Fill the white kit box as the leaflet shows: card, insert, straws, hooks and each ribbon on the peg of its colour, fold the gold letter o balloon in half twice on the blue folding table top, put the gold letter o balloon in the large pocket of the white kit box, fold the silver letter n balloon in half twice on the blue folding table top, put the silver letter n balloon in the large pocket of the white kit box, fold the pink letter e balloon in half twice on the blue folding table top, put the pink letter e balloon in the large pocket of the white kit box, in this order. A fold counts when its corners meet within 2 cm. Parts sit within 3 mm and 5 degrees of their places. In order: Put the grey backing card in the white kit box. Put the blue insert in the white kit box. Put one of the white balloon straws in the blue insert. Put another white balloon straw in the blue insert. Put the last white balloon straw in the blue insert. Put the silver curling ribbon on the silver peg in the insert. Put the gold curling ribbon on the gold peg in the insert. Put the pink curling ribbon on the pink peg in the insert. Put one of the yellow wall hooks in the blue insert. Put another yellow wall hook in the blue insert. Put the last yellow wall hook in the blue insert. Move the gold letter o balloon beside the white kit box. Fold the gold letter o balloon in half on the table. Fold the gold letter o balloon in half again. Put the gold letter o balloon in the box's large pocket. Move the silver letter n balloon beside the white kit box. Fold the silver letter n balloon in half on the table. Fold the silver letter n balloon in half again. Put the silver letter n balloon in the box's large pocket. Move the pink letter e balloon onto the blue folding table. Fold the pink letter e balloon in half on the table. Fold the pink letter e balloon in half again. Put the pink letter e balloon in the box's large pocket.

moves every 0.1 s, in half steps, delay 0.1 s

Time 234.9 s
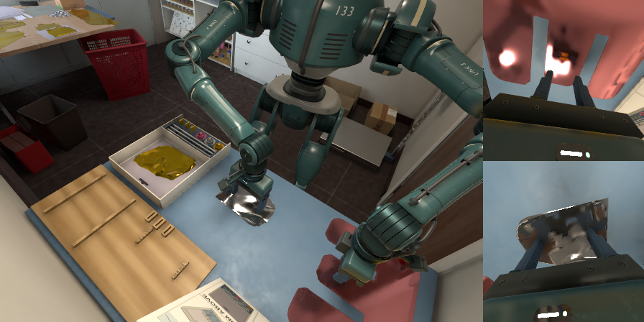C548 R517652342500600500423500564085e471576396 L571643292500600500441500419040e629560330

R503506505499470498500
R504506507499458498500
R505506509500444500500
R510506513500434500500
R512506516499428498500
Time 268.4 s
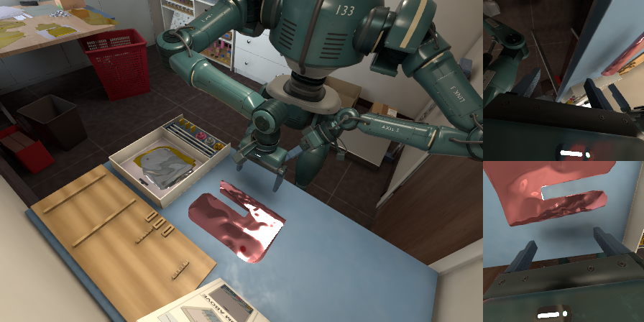C548 R523635350500600500419500558110e467571398 L552644381434575496447450432085e648583342

hold
hold
R495514499
R490528494
R486538492500502500500
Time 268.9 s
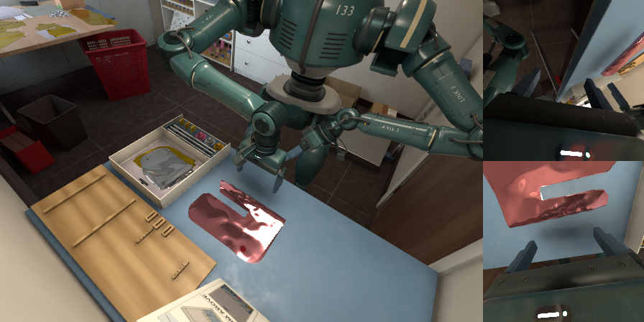C548 R522638349500600500419500558110e467572398 L552644381434575496447450432085e648583342

R482542490
R485538486
R485534483
R486526480
R485522479
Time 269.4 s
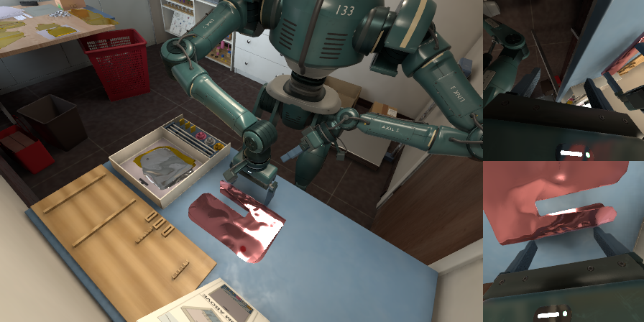C548 R518648345500600500419500559110e469576399 L552644381434575496447450432085e648583342

R486520480
R489518486
R494516490
R496512493
R498506497
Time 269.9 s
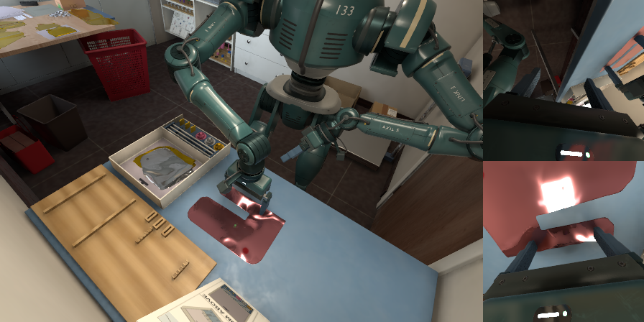C548 R516652341500600500419500559110e471578398 L552644381434575496447450432085e648583342

hold
hold
R501490495
R502476485500502500500
R486470462
R466476439
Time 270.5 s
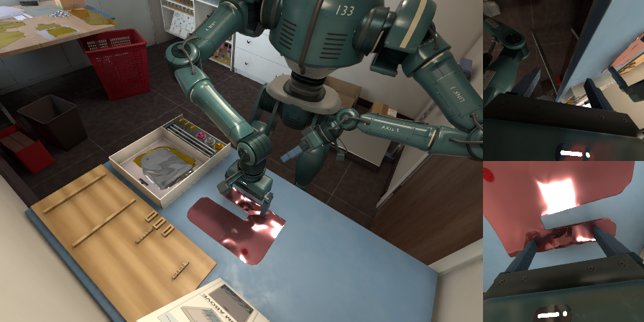C548 R515648337500600500420500560110e472576396 L552644381434575496447450432085e648583342

R452486426
R447498427
R461514446
R477530469
R492530486
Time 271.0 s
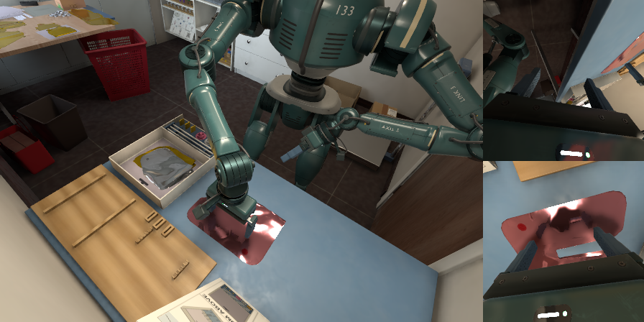C548 R504649321500600501420500560110e483576391 L552644381434575496447450432085e648583342

R498524497
R500514500
hold
R506506506500494500500
R513506513500486500500
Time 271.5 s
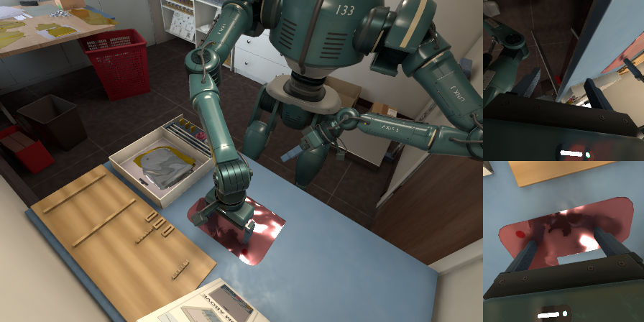C548 R504652321500600500419500558110e484577391 L552644381434575496447450432085e648583342

R518506519500478500500
R522506522500474500500
R529508525502470499500
R530508527502468499500
R532508530502464499500
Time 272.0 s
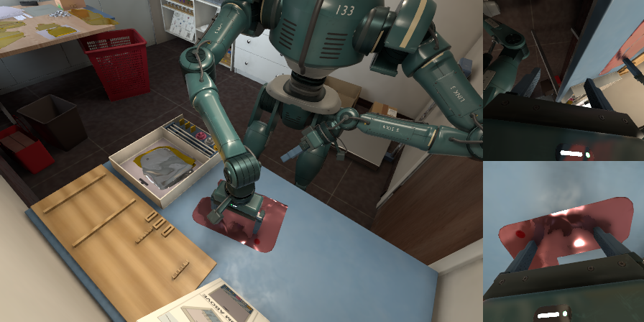C548 R510652326499600500407500536110e480577392 L552644381434575496447450432085e648583342

R534508533502462499500
R535508535500460500500
R535508535500458500500
R536508537502456499500
R535508535502454499500
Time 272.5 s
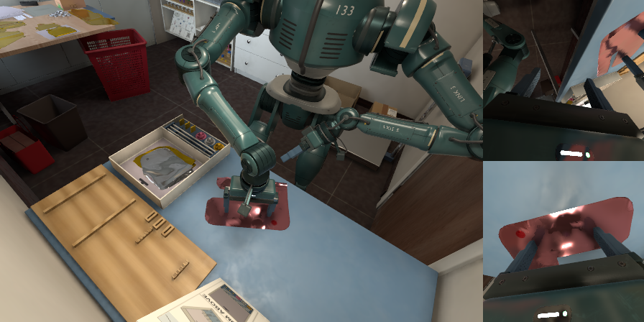C548 R519652335500600499400500499110e477577394 L552644381434575496447450432085e648583342

R535508535502454499500
R533508536502454499500
R530508535502456499500
R527508533502458499500
R525508530502458499500
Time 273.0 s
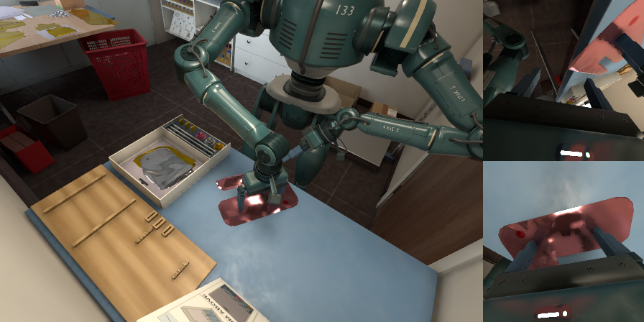C548 R528652343500600499409500458110e477577394 L552644381434575496447450432085e648583342

R524508528502458499500
R520508525502462499500
R516508523500466500500
R514508520500468500500
R510508517503472501500
